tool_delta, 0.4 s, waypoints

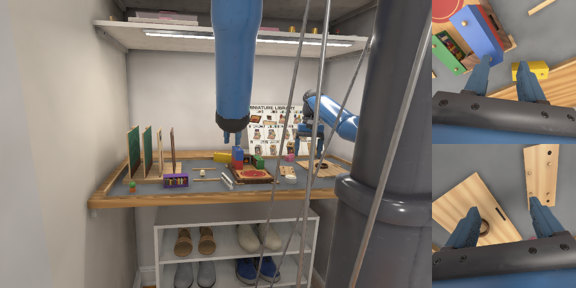R 381 236 903, 0 100 -1, -97 0 23, 75. L 74 203 955, 0 100 -1, -85 1 53, 42. Base. Camera 328, 1 22 98, 100 -2 0

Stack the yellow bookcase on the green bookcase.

R500500500500500500500 L484525504500500551500 B500500500
